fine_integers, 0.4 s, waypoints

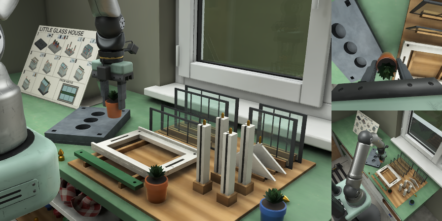R 473 243 892, 0 0 -100, 24 -97 0, 46. Camera -117 -582 1209, 66 68 -32, 72 -69 0
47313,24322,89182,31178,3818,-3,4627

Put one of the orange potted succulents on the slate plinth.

51594,37576,87638,31033,5056,67,3627
